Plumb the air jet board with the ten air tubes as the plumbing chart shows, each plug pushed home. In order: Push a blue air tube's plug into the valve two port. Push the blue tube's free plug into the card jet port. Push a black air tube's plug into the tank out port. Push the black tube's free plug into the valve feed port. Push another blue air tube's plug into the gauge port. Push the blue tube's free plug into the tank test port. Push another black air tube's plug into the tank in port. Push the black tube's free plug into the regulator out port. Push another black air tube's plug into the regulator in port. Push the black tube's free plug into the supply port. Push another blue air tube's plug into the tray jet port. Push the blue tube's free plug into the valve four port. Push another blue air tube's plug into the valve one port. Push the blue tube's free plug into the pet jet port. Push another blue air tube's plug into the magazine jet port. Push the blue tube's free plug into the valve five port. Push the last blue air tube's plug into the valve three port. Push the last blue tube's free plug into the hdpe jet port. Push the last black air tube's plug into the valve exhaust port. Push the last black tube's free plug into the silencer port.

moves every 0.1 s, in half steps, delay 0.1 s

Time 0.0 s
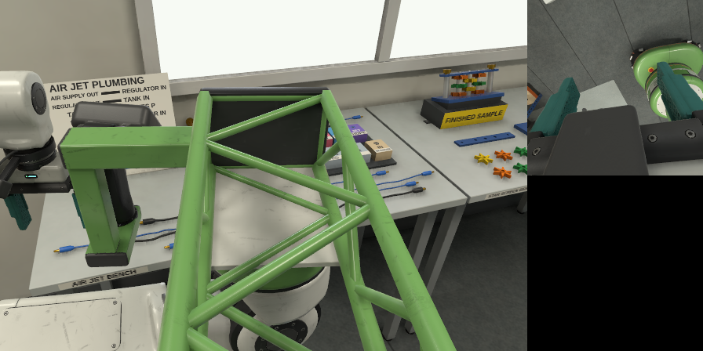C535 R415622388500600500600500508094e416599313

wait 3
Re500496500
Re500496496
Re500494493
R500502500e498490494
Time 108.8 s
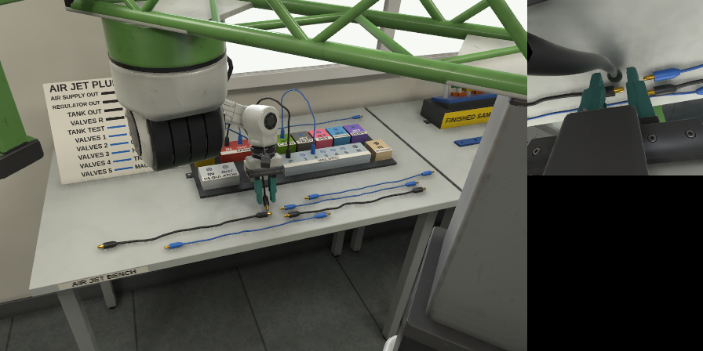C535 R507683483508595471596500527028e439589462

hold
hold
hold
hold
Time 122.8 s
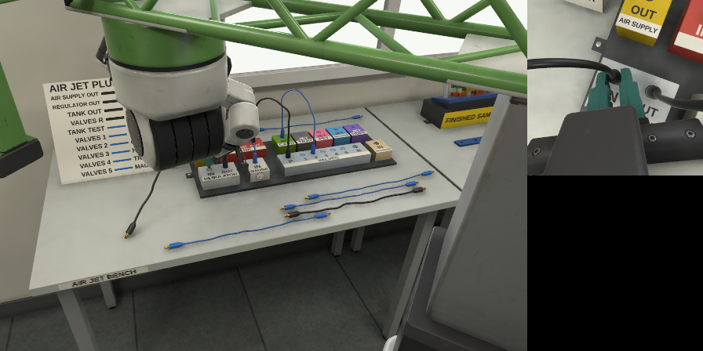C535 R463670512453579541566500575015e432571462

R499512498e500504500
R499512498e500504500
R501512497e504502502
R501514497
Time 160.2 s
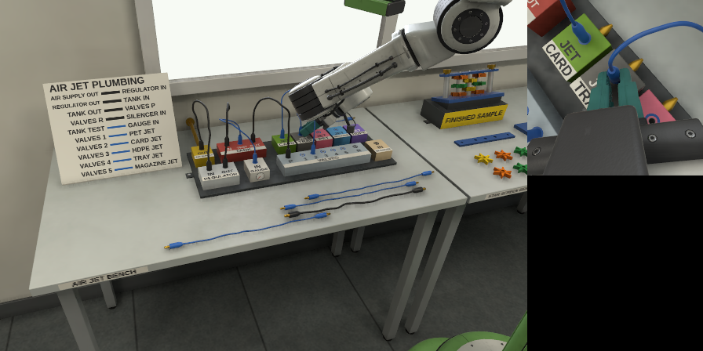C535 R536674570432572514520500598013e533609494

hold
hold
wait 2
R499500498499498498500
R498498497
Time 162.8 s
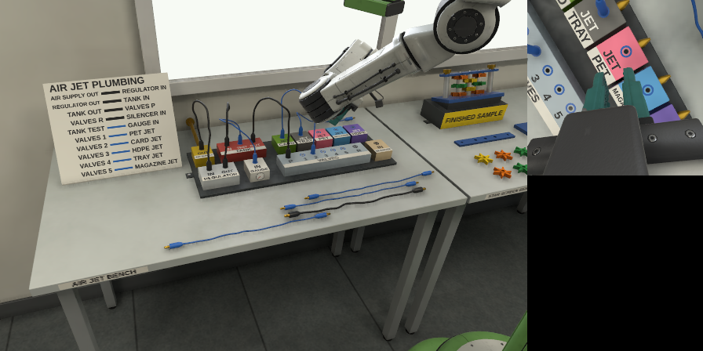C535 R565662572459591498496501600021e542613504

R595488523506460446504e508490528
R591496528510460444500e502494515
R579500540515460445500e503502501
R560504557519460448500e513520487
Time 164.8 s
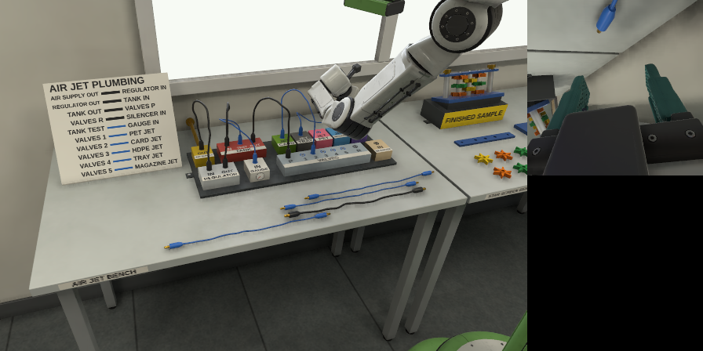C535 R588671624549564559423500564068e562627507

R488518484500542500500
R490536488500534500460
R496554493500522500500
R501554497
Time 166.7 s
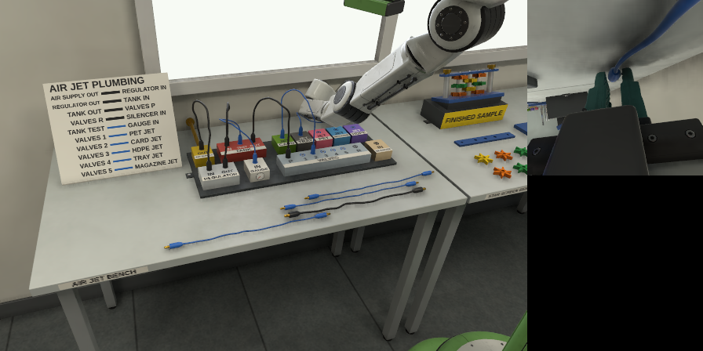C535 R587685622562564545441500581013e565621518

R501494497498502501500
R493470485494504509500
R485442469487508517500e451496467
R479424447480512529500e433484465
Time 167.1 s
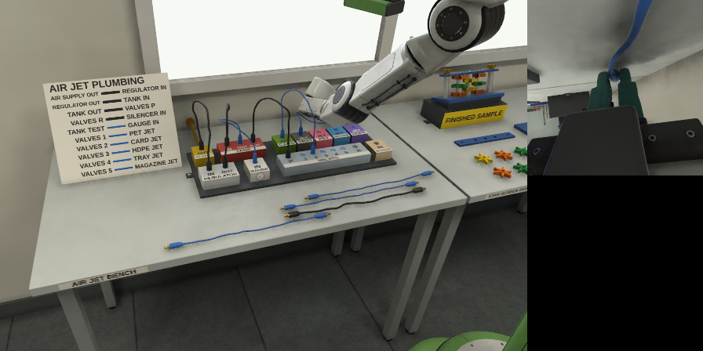C535 R586681620560568542442500582013e560621515

R475418431475518539500
R470422422472520546500
R465430415471522551500
R462444403471522556500e440448498
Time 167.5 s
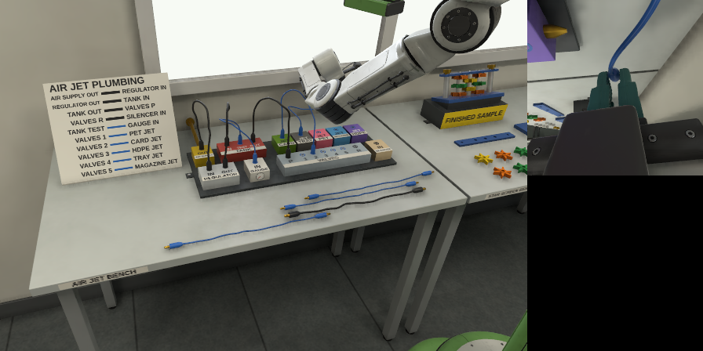C535 R581665606541588523453499588013e547614510

R459458391471522559500e444450493
R458470385474522559500e450454489
R459476386476522560500e456454490
R461486385479522561500e448434497
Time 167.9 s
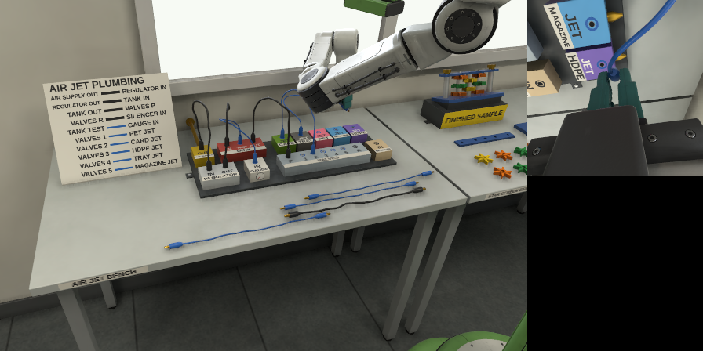C535 R573657584503600502468499595013e536605507

R461494383482522561500e445412511
R460502381485522562500e455404522
R461510385488522560500e474414533
R467526400489518554500e497446540
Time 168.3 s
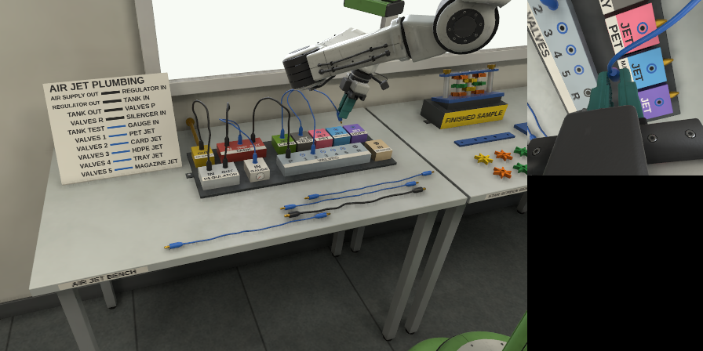C535 R565656560460592495484499599013e526587510

R475544419493514545500e515488535
R487556454495510529500
R498556485
R502536499
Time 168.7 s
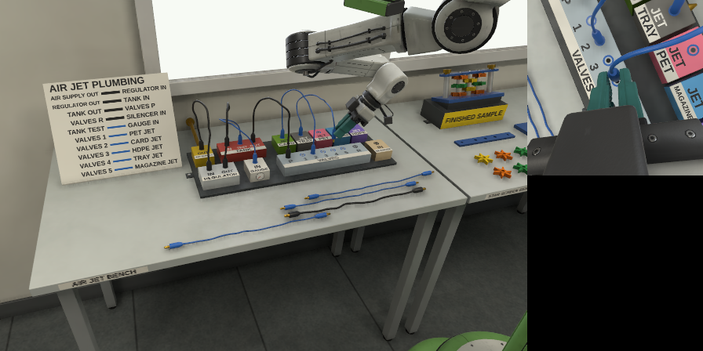C535 R561666546436577496493500600013e530589515

R503514501501500502500
hold
hold
hold
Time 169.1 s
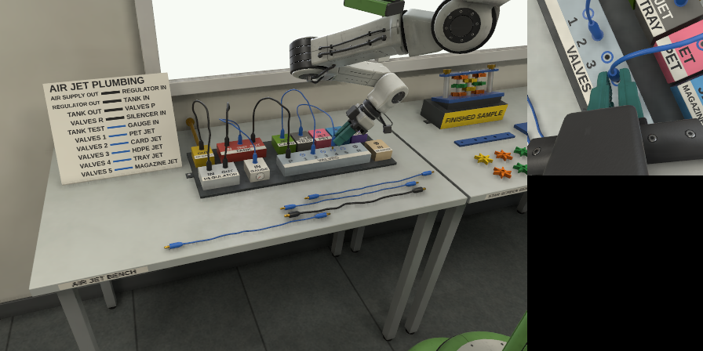C535 R561669546436576496493500600013e531590515

R500498500
hold
R502500499
R503502501502500499500
R503506501
R503508501
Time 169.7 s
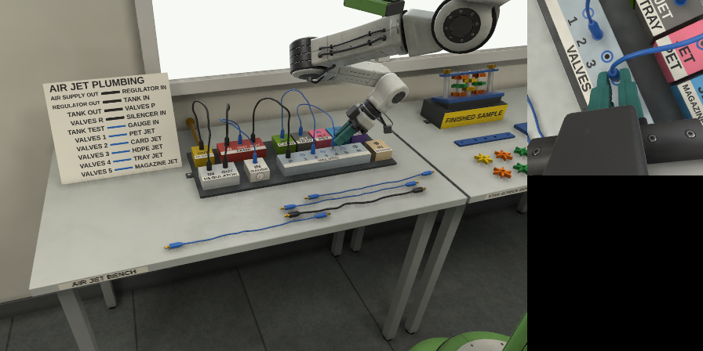C535 R562669546436577496493499600013e531590515

R502510499
R502510499
R500512500
R500512500
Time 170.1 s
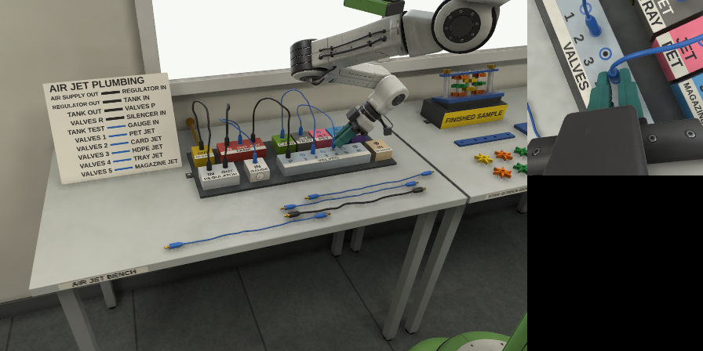C535 R562671546436577497493499600013e532592515

R502512499
R501512497
R501514497
R501514497
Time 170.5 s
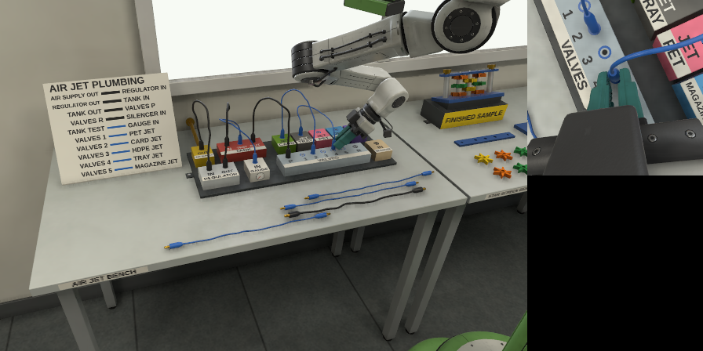C535 R562673546435576497493499600013e532593515

R501514497e501502502
R502516496
R503518498
R503518498
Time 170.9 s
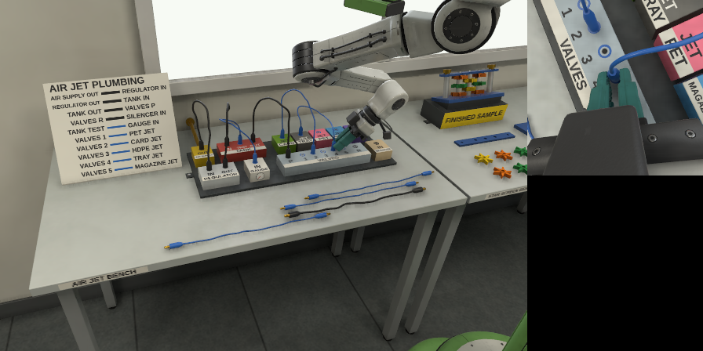C535 R562674546435576497493499600014e533593516

R500500500500500500500
R502500499501500497500
hold
hold
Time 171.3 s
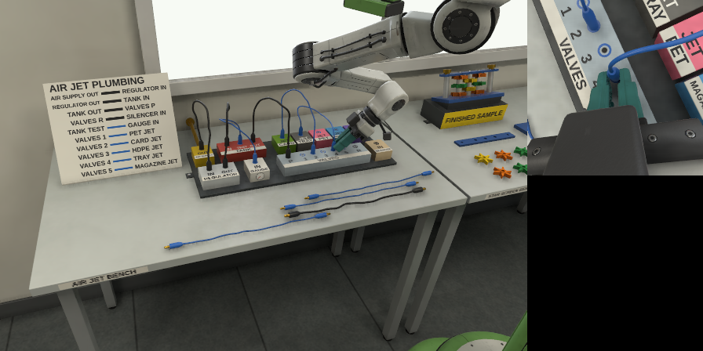C535 R562675546435576496494499600013e533593515

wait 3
R503498501
hold
hold
R503498501501500497514
R503498501501500497508
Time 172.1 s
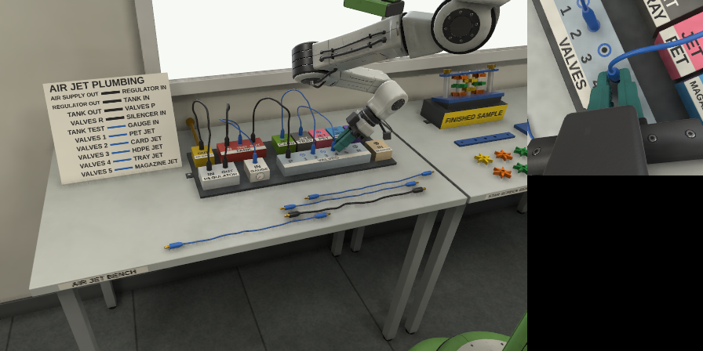C535 R562675546436577496493499600012e533593515

hold
R502498499500500500500
hold
R500500500
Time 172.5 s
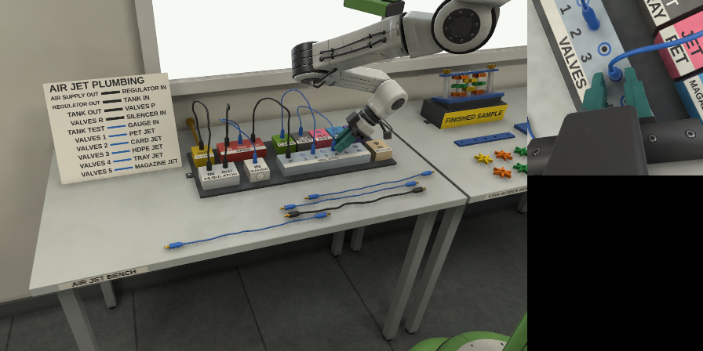C535 R562674546436577496494499600020e532593515

R513494501
R534482502
R550464501499504498500
R553446502500510496500e512486526
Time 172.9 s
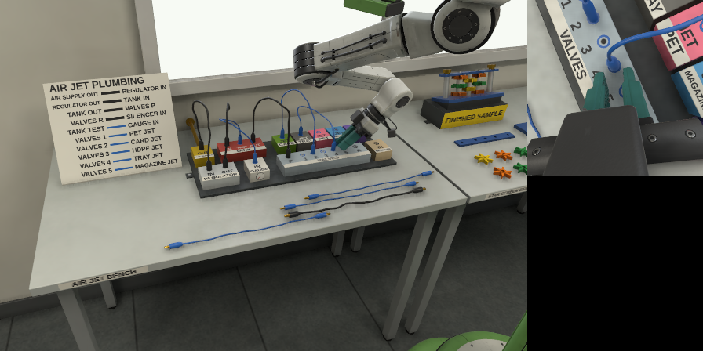C535 R568671546437577497494500600020e535594518

R544428503501518490500e496466519
R527416502500526486500e474446504
R520422502498530482500e469444496
R527444502497530483500
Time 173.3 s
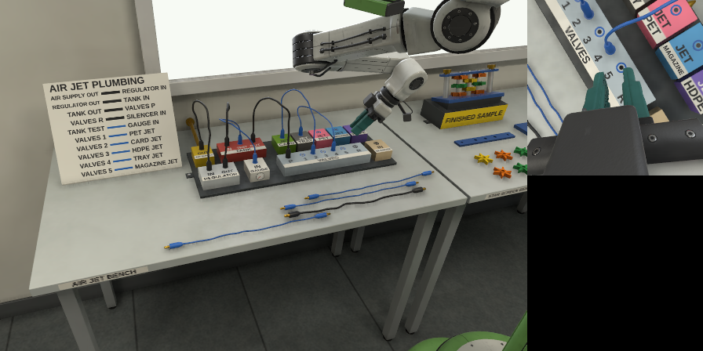C535 R575655547445583507512499599020e531584519

R527468502497524488500
hold
R503498501
hold
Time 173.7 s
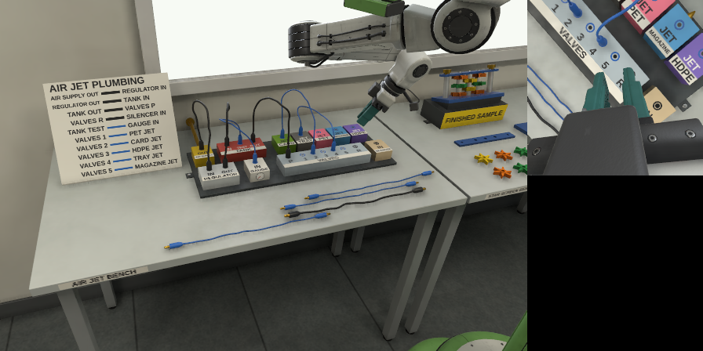C535 R579651547451586512522499598020e530581519

hold
B499500501
B494499509
B484496524
B472493539
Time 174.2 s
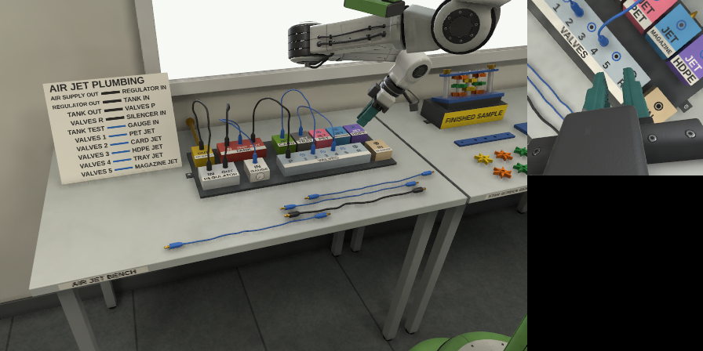C535 R577651544450586510520499598020e529581513

B463490552
B458488561
B455488566
B455488565
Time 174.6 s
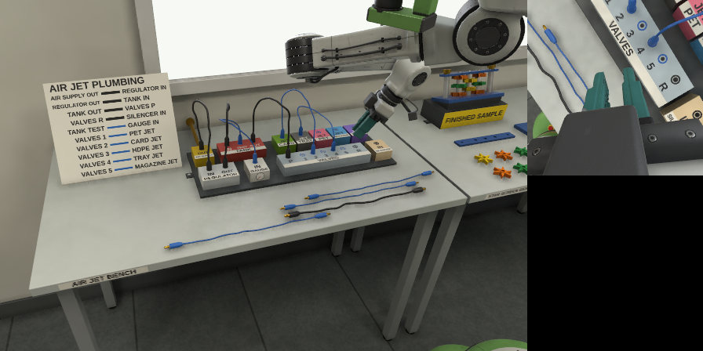C535 R571651520449586502503499600020e528582479

B459489560
R501500502 B465491550
B475494536
B486497520
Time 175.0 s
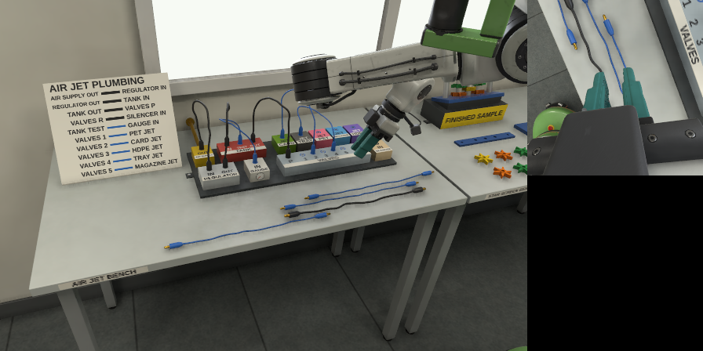C535 R568651495449586494487499599020e531582450

hold
hold
hold
hold
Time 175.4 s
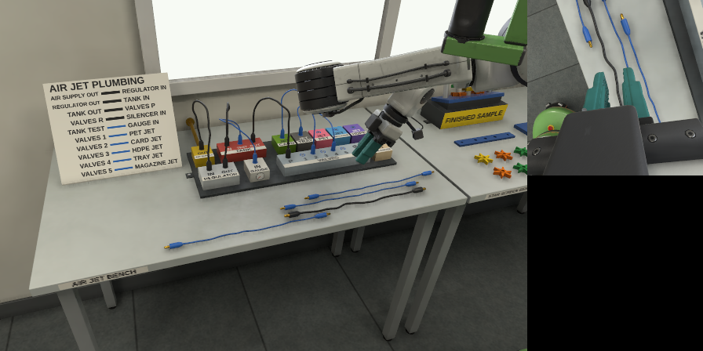C535 R567651492450586493484499599020e532582448

hold
R498496501500502500504 B500500500
R489474509500516493500
R476448518501532483500
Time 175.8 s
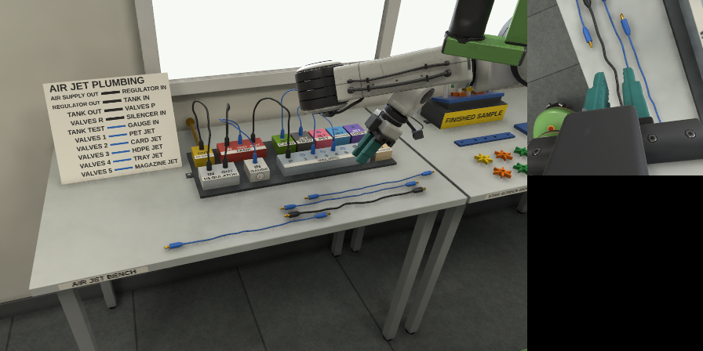C535 R567649493451587495489500599020e531579447

R463426528499546477500e466406434
R459418533497554473505e471398424
R455418541495558473500
R452424544493558474500
